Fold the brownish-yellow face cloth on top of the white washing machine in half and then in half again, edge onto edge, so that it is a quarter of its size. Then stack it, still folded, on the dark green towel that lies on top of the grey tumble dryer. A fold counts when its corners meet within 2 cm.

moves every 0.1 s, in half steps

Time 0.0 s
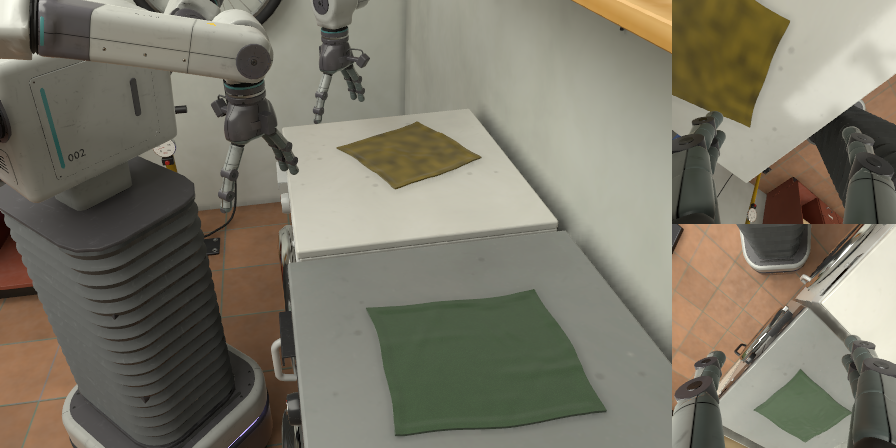C535 R463622457500600500561500579126t500425646i512574647m488574647e381541416 L495635564500600500439500421126t500575645i512426647m488426647e439549635

R496498500 L498496500t500499500i500501500m500501500
R496508498500506498500t500506500i500494500m500494500 L508504498500502498500t500494500i500506500m500506500
R496522494502514498500t500512500i500489500m500489500 L526516495500504498500t500488500i500512500m500512500
R496542490504522496500i500489500m500489500 L546532493500506496500t500488500i500512500m500512500
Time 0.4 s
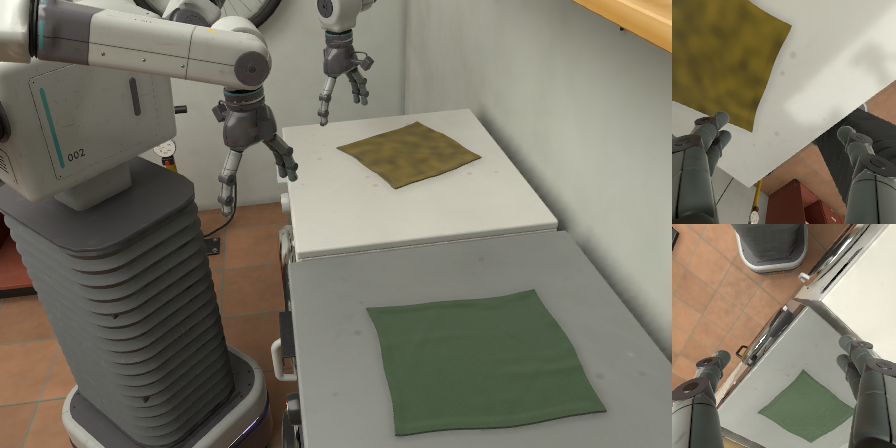C535 R463625456501600501566499575115t500433646i512565647m488565647e381541416 L499638563501600500438500422115t500567646i512435647m488435647e442550634

R496556488506530494500t500510499i500490499m500490499 L562542492500508494500t500490500i500511500m500511500
R494562488506534494500t500507500i500489500m500489500 L570546490500508494500t500493500i500511500m500511500
R494562486506536494500t500506500i500489500m500489500 L572548490500510494500t500495500i500511500m500511500
R494562486504534494500t500505500i500488500m500488500 L570548490502510492500t500495500i500511500m500511500
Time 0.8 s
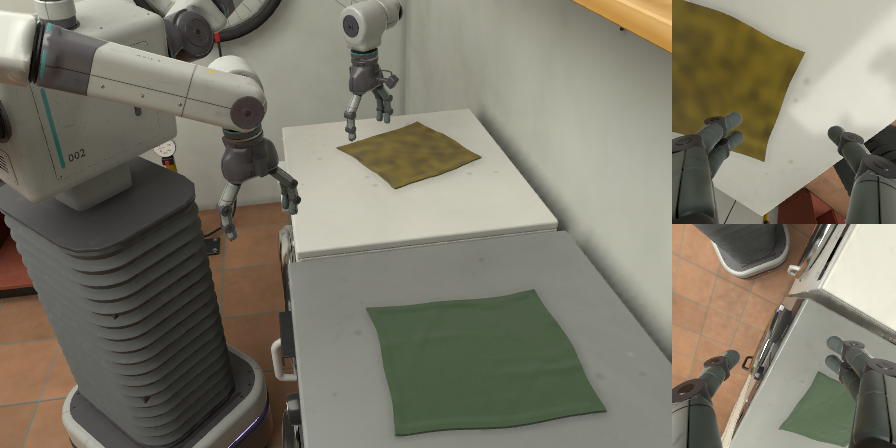C535 R463637454505600503580494559096t500442646i512555647m488555647e381544413 L512647561503600500434502425095t500558646i512446647m488446647e455559632

R492564488504534494500t500506500i500489500m500489500 L570548490502510492500t500494500i500511500m500511500
R492566488506534494500t500507500i500489500m500489500e513494518 L572548490500508492500t500493500i500511500m500511500
R494564488506534494500t500508500i500488500m500488500e517468550 L572546490500508492500t500492500i500511500m500511500
R496552488504530494500t500509500i500488500m500488500e518464560 L562538492500508492500t500491500i500512500m500512500
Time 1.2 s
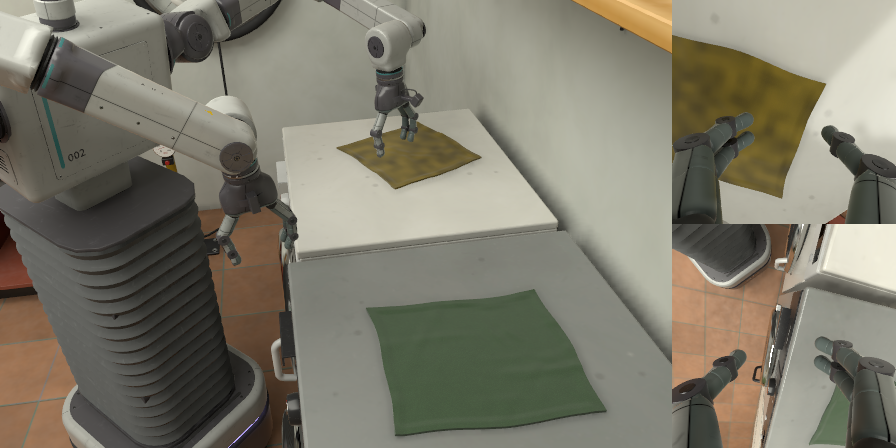C535 R462653451510599505593489535072t500450646i512540647m488540647e383542417 L530658559508600500429506430072t500550646i512460647m488460647e466574630

R498540488504524496500t500509500i500488500m500488500e517486536 L548532495500508494500t500491500i500512500m500512500
R500522492506512498500t500509500i500494500m500494500 L528518497t500491500i500506500m500506500
R498506494504504498500t500509500i500495500m500495500 L510504500t500491500i500505500m500505500
Rt500511500i500496500m500496500 Lt500490500i500504500m500504500
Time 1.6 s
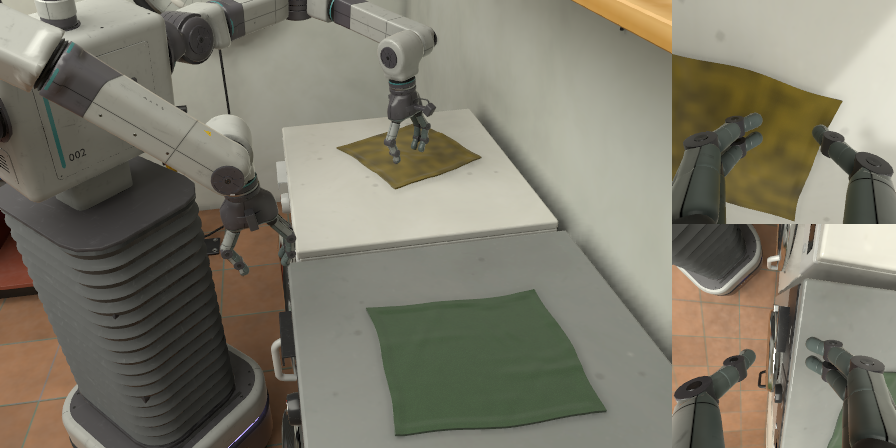C535 R463657450512599507595487527055t500460646i512532647m488532647e384541420 L535663558510600499427507432055t500540646i512468647m488468647e470588630

Rt500508500i500499500m500499500 Li500501500m500501500
Rt500509498i500491498m500491498 Lt500491498i500509498m500509498
Rt500502500i500498500m500498500 Lt500497500i500501500m500501500
Rt500505499i500496499m500496499 L496496502t500495499i500504499m500504499
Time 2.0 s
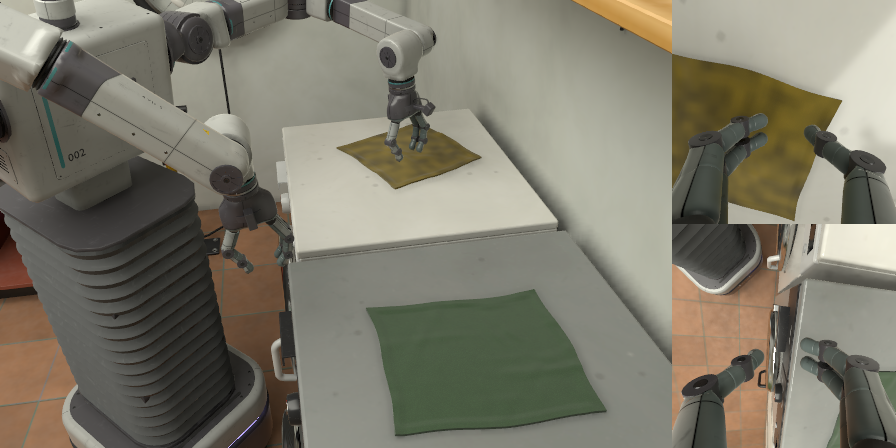C535 R462657450512599507595486528039t500469645i512526646m488526646e384541420 L535662558510599499427507432039t500531645i512474646m488474646e469587630

Rt500501501i500503501m500503501 L494494502t500498501i500498501m500498501
Rt500502500i500502500m500502500 L492492504i500498500m500498500
hold
Ri500501500m500501500
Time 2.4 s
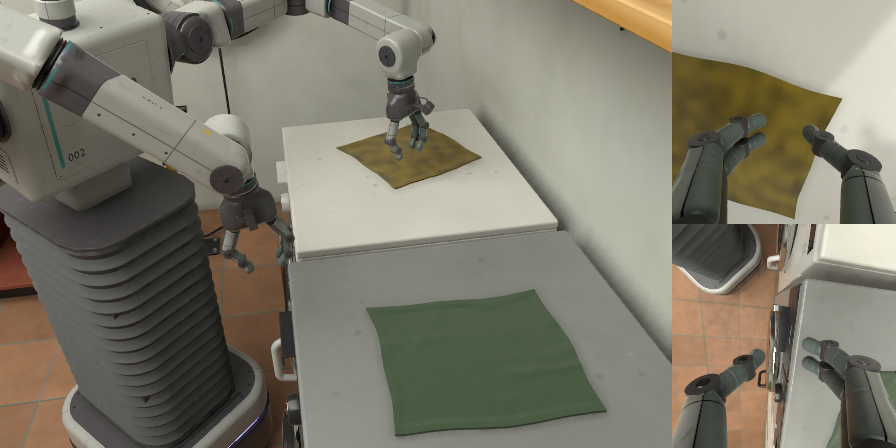C535 R462657450512599507595486528040t500471645i512528646m488528646e384541420 L535662558510599499427507432040t500529646i512472646m488472646e469585630

hold
hold
R494500502496486498500 L496508498500500504500
R494500502492462496500 L496524496500500510500e508612494
R496500502490430494500 L496542496500500514500e510630486
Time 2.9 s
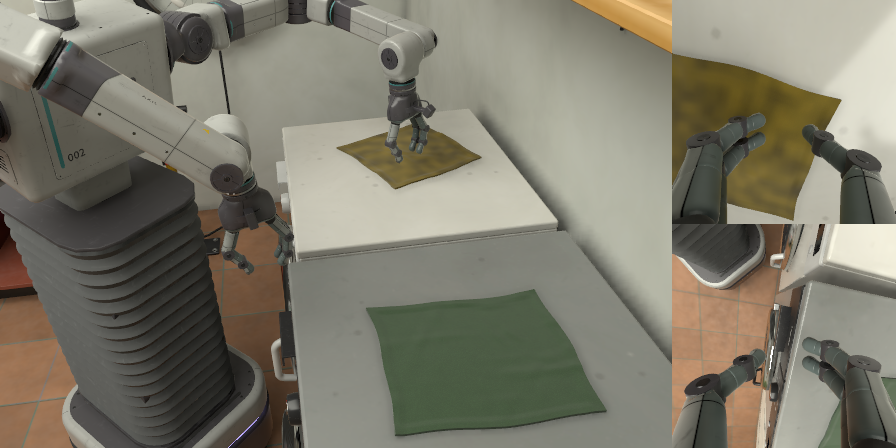C535 R462657450513599505591486539040t500471645i512528646m488528646e384541420 L535665558507600499427505432040t500529646i512472646m488472646e470594630

R498496500488406494500 L498546494500500514500
R496498498486392494500e494562436 L496546494502500510500
R498496498486390494500e490588416 L498534494
R496498496486390492500e492594424 L490520490
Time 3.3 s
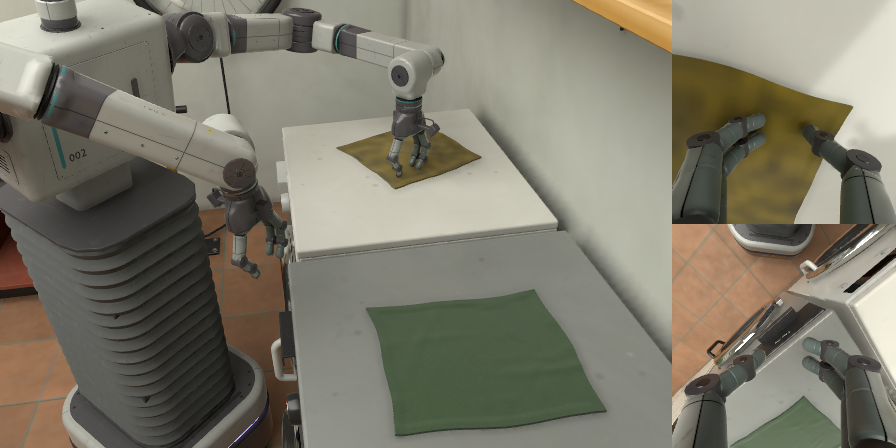C535 R462657451513599505541490590040t500471645i512528646m488528646e382552408 L535674557500600500427500432040t500529646i512472646m488472646e471609626

R498496498486390492500 L479508479t500500499
R500496500486390494500 L469510465500504500500
R500498502484388494500 L461508453500510500500t500503500
R498498502484388494500 L454508443500514500500i500501501m500501501
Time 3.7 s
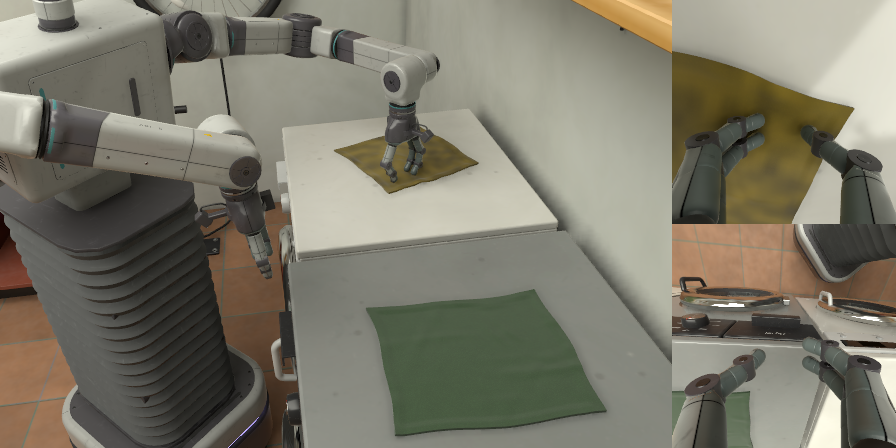C535 R462657450513599505465499594040t500471645i512528646m488528646e381562401 L530674551501600500425501434039t500527645i512471646m488471646e472613625

R498498500486388492500 L452508439500516502500t500503501m500502501
R496498498486390494500 L452508439500516502500t500504501
R498498498486388494500 L450508439500516502500i500502500
R498498500486390494500e504518496 L450508441498516502500m500503501
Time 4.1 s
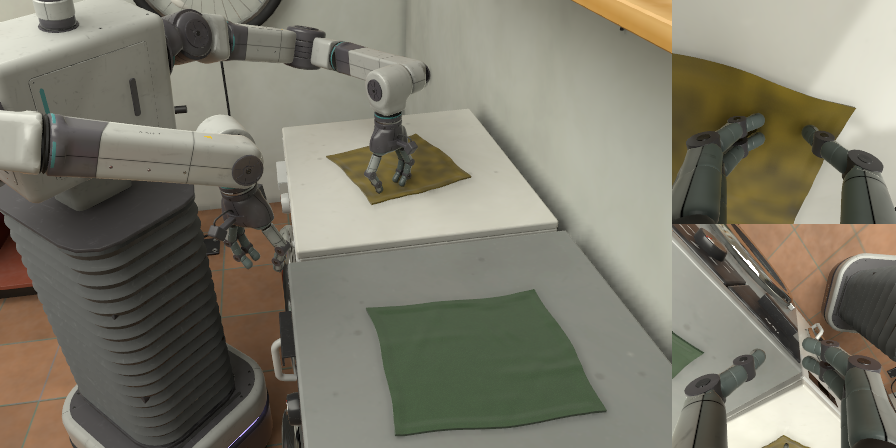C535 R462657450513599505409509541040t500471645i512528646m488528646e381567398 L522674539501600501418501443040t500528645i512471647m488471647e474619620

R498498500486388494500 L450508439498518502500i500502500
R498496502486390492500 L452508441500518502500t500503501
R498498500486388492500 L452510439500516502500e511548458
R498498500486388494500e502516496 L450510439498516502500m500502500
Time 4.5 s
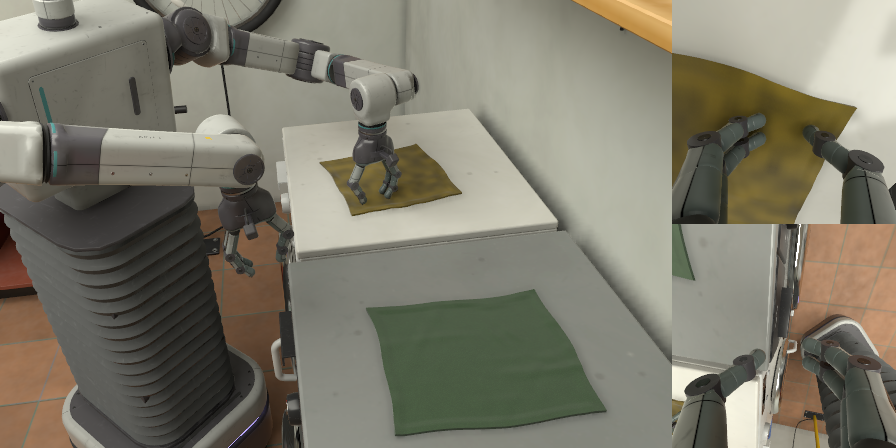C535 R462657450513599505408514463040t500471645i512528646m488528646e380571397 L513674527501600501412501453040t500529645i512472647m488472647e476626613

R498498498486388494500 L450510439498516502500
R498496500486388492500 L452510439500518502500
R496498500486388492500 L450508439500518502500m500501500
R498496500486390494500e502512498 L452508439500516502500
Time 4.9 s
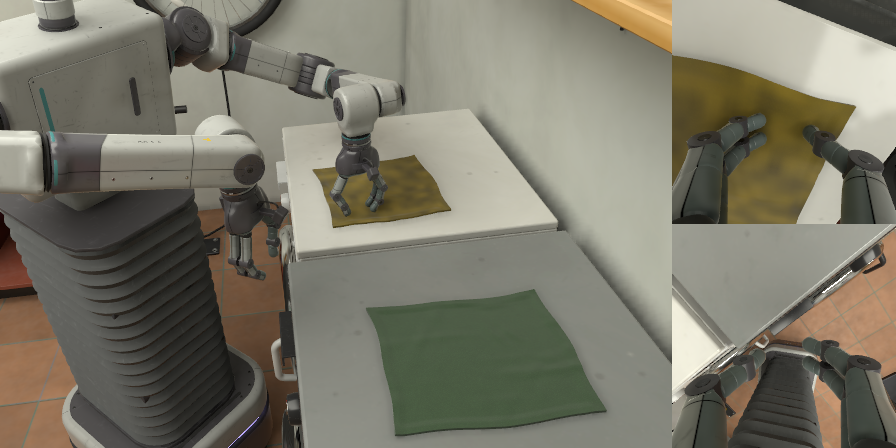C535 R462657450513599505463510408040t500471645i512528646m488528646e380574396 L504674515501600500407501464039t500529645i512472647m488473646e478632604

R498498500486388494500 L452508439498514502500m500500501e515518454
R498498500486388494500 L459506451e515506462
R498498498486390492500 L469500465500504500500
R498496500486394492500 L477486479500504500500t500502501e511496480
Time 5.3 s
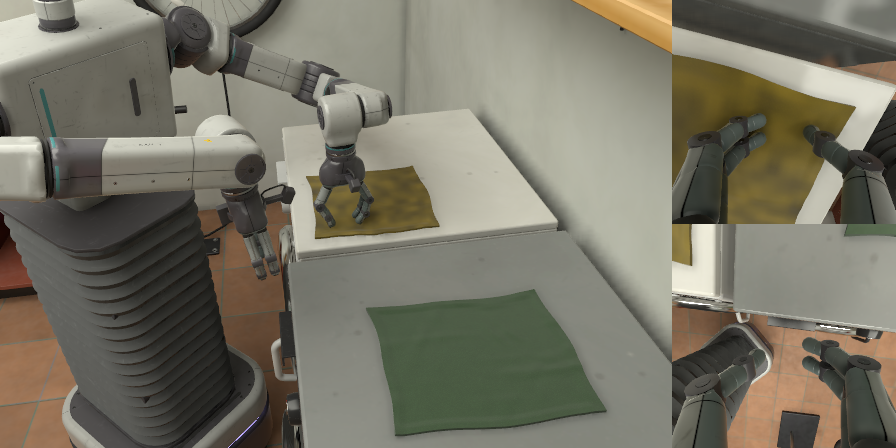C535 R462657450513599505540499408040t500471645i512528646m488528646e380576395 L496674505501600500405501470040t500530646i512473647m488473647e480634596

R498496500488406494500 L488470490500504500500m500499500e518478491
R500496508490428496500 L492454506500504500500t500500501e520460507
R505496520494452498500 L491446520500506498500t500498499i500499500e517452518
R513494540496464500500 L483456541500508498500t500498499e503454538
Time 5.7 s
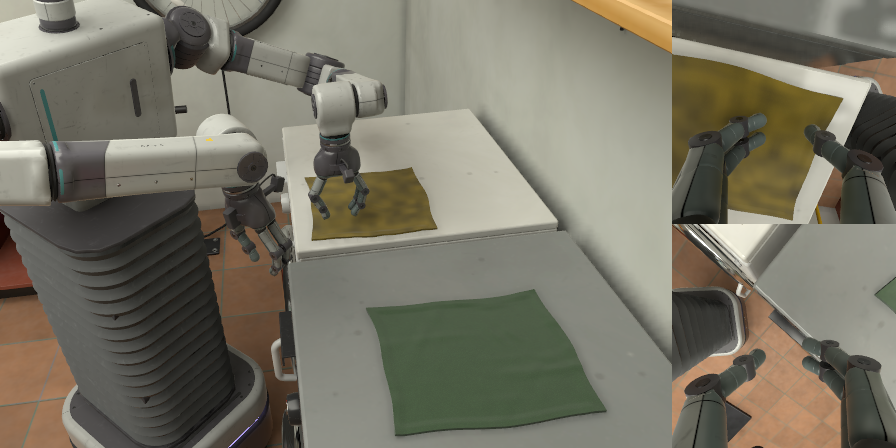C535 R463657452513599505581492442040t500471645i512528646m488528646e381578395 L495666506502600500404502473041t500531646i512473647m488472647e484627597

R522494555496470500500 L476474559500508498500
R528496571496468500500 L470486573500508498500
R532498579496468500500 L470492577500508498500
R535500585496468500500e564508562 L470496577502508498500
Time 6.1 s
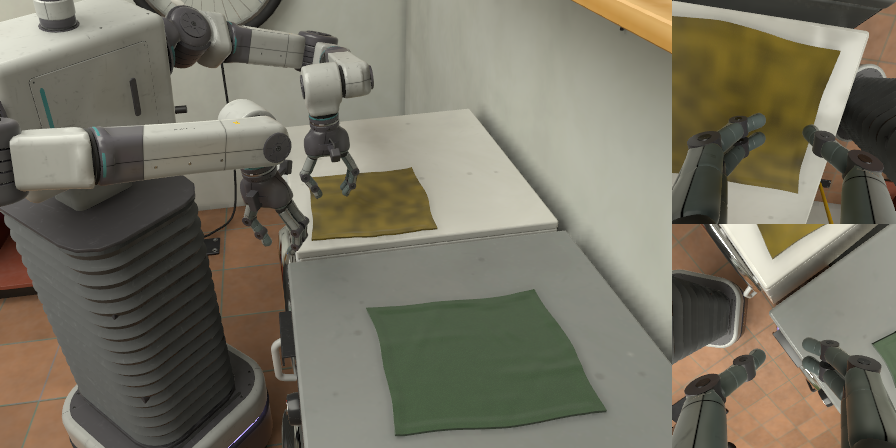C535 R468657463511599505591492459040t500471645i512528646m488528646e391579404 L490663517503600500402503478040t500529645i512472647m488472647e480617612

R537502585498470500500e560506566 L470498575502508498500
R539508589498470500500e560516572 L468496577502508498500
R537512589498470498500e558524576 L466494579500508498500
R533518585496468498500e552524576 L466496581500510498500
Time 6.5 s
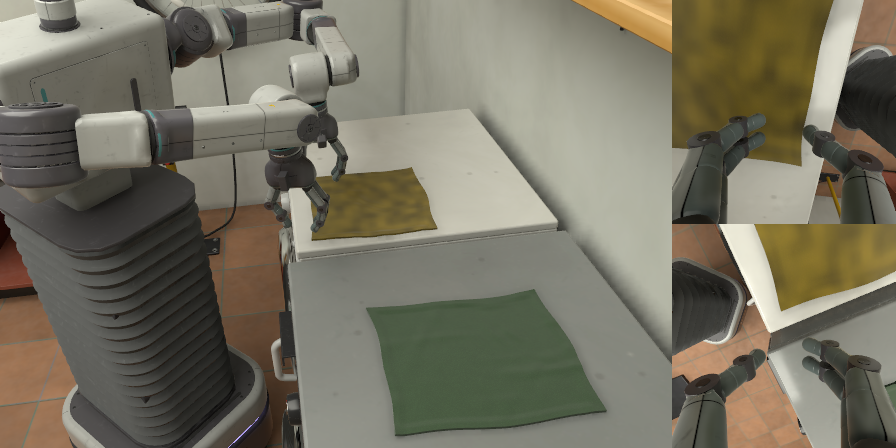C535 R477659484509599505598492483040t500471645i512528646m488528646e404581418 L484663536506600501401506485040t500529645i512472647m488472647e471597628

R528516573496470498500 L468496579500508498500
R524516561496470498500 L472496567502506498500
R519512549498470498500 L478496553500506498500
R513508532498478500500 L487496530
